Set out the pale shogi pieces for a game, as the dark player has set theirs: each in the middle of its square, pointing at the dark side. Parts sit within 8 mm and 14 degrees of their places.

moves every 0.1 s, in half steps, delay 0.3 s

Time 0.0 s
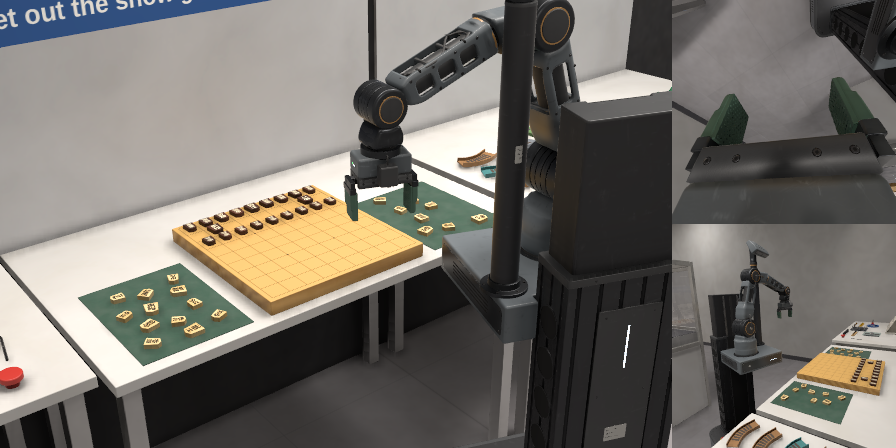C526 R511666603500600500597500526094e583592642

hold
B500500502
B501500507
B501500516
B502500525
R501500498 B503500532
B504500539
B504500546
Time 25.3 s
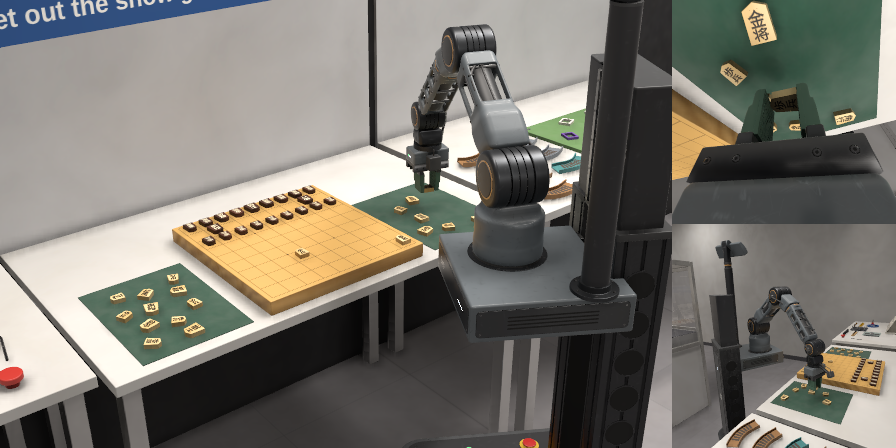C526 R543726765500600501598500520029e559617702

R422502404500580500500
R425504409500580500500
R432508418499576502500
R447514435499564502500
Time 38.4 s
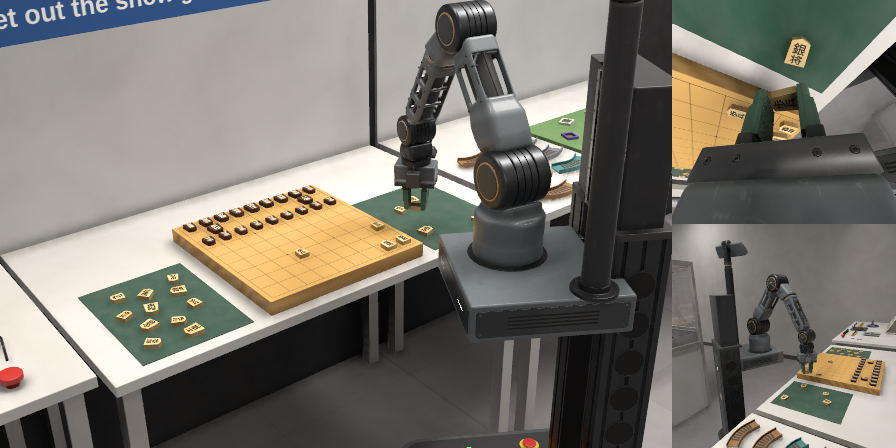C526 R534724732500600500595500468029e556605687

R422516473501550503500
R448518481499538502500
R473512490499522502500
hold
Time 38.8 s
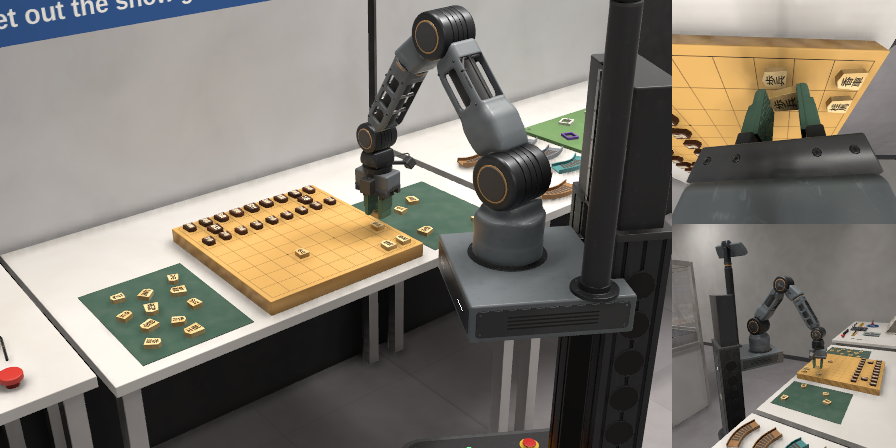C526 R509725723500600500568500427029e542608683

hold
hold
R500516500
R500528500500498500500
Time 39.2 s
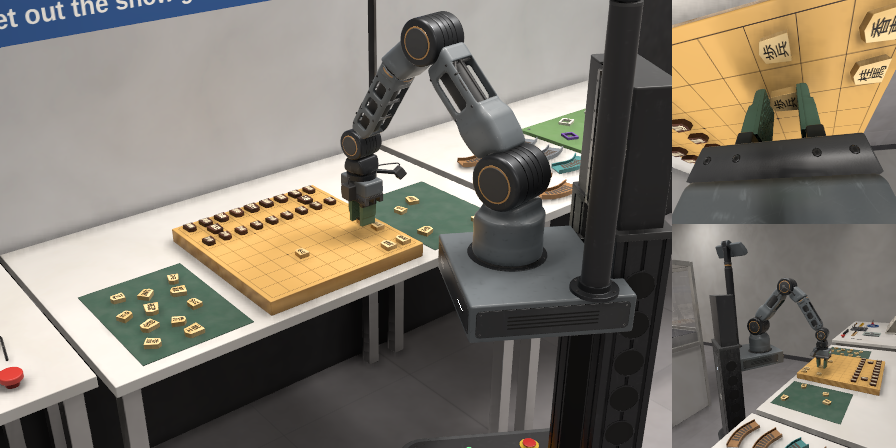C526 R504727721500600500558500418029e540609683

R500532500
R500524500
R500516500
R500510500500500500510
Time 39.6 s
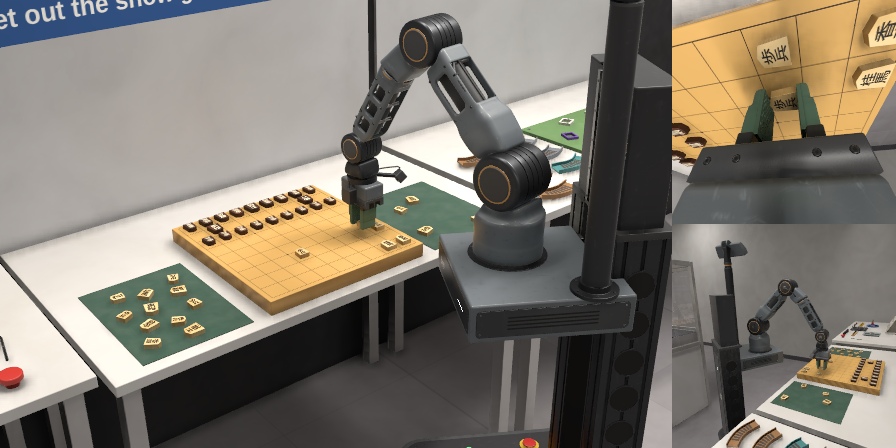C526 R504731721500600500558500419029e538612685

R500506500500500500509
hold
hold
hold
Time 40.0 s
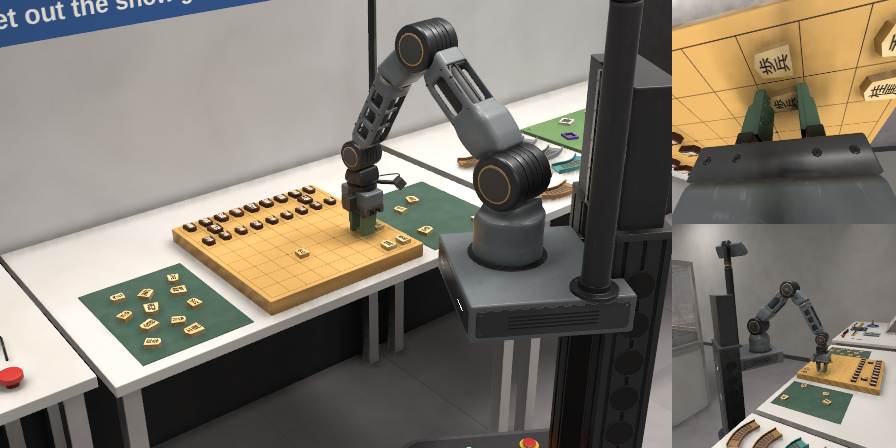C526 R504734721500600500558500419029e537613686

hold
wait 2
R500476500
R502456504
R512454522500496500500
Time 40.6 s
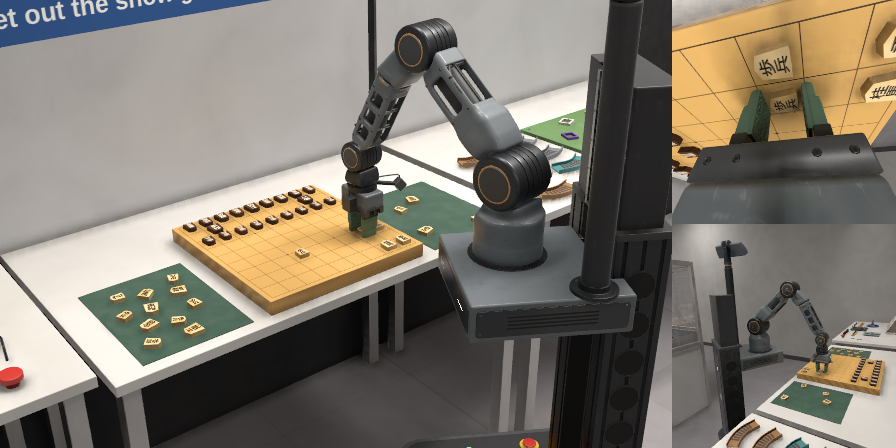C526 R504734721500600500558500419038e537614687

R525468547501494498503
R540482574500492500500
R551492590498490499500
R554498597498488499500
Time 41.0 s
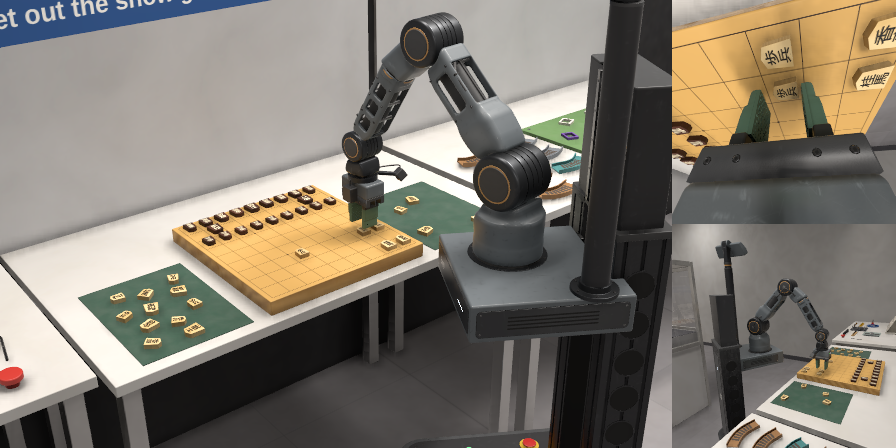C526 R505727723500600500559500419038e541610685

R552500600501488498500
R551504597503488499500
R552510596502488501500
R549526586500488500500
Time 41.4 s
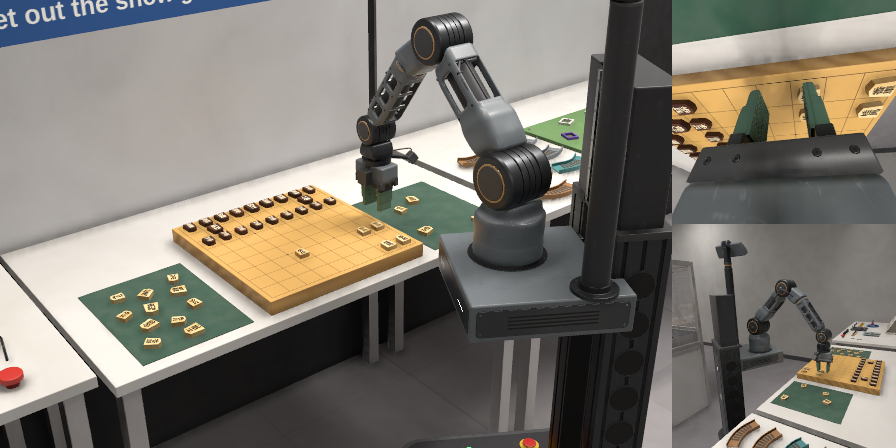C526 R516725743500600499566499424041e548614695

R539540573500488500500
R525546547501490498500
R513542525501494498500
R505526508
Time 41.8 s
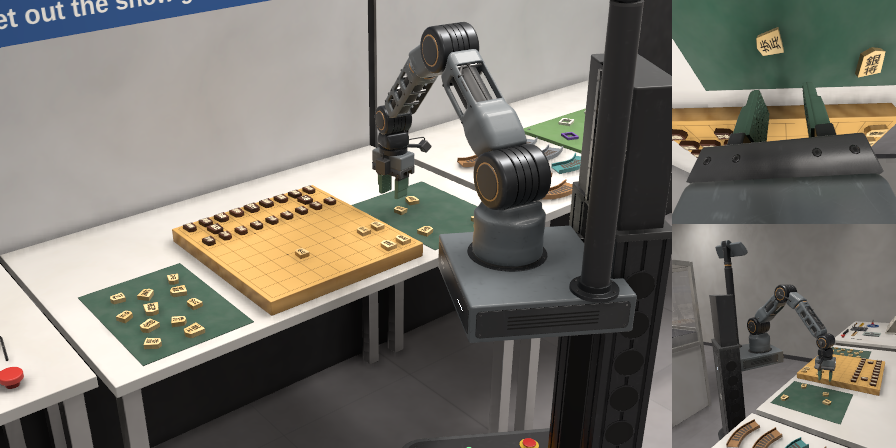C526 R527729762500600499572500430041e552623705

R499510502502498501500
hold
R500500500
R500502500
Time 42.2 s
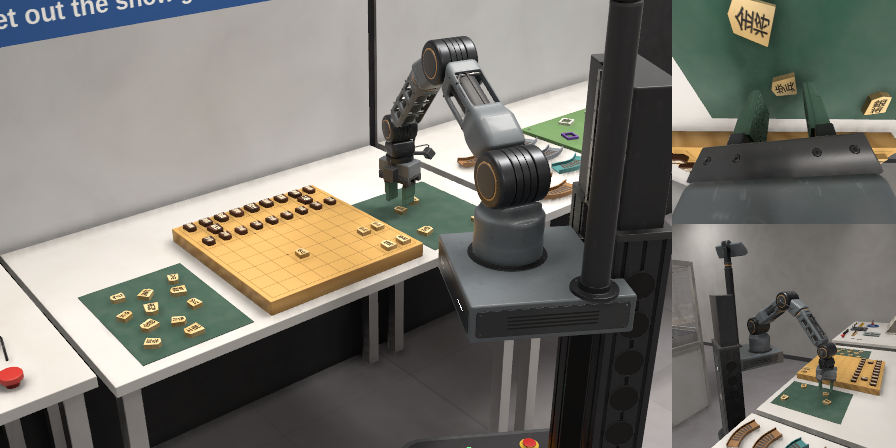C526 R529736767500600499575499433041e552628709

R501514498
R501526498500502500500
R500530500
R499524502500502500481
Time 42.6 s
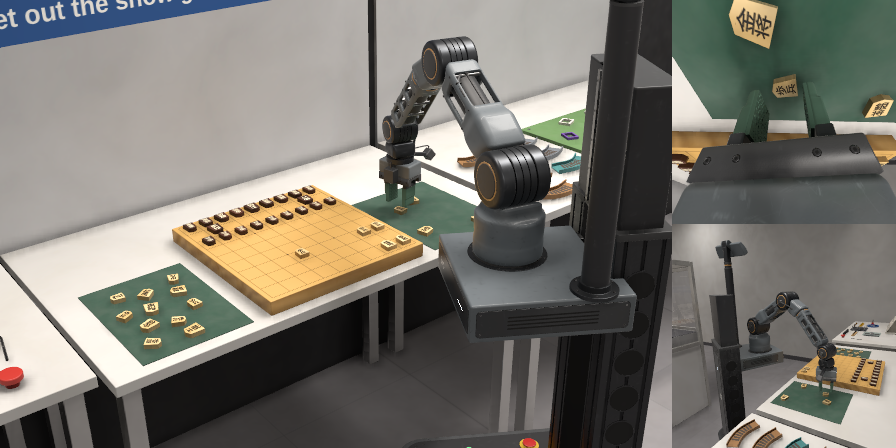C526 R529737767500600500575500434041e552628709

R498516499500500500500
hold
R500502500
hold
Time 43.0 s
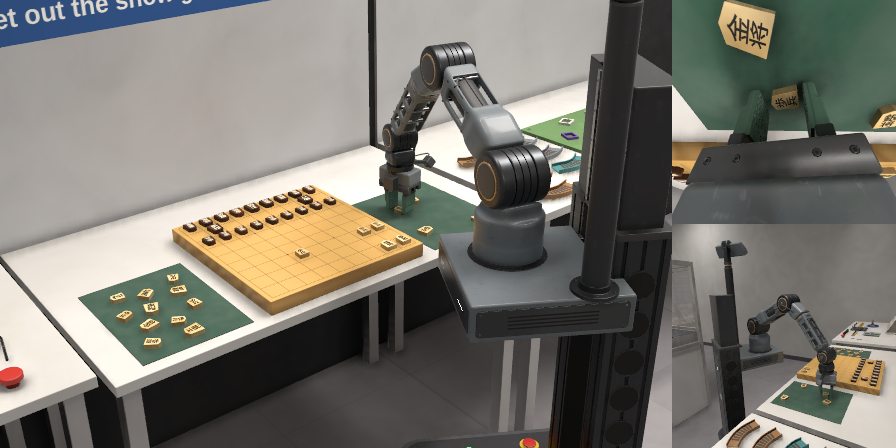C526 R529742767500600500574500433041e551631710

hold
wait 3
R501476498
R499448497
R491428487500502500500
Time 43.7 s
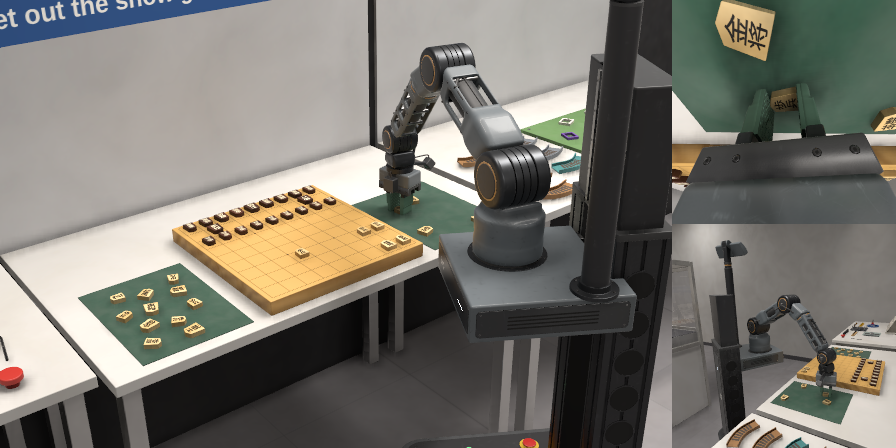C526 R529742767500600500574500433029e551632711

R481430471500506500500
R459442438500508500500
R442460410500510500500
R429480392498510499500
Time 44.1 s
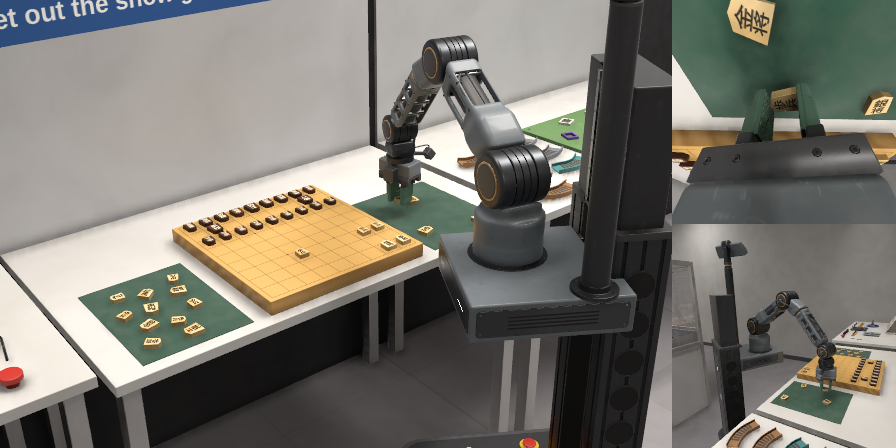C526 R529733766500600500574500433029e552626707

R427494388498512499500
R427500388500512500500
R429502390499512502500
R432504394499510502500
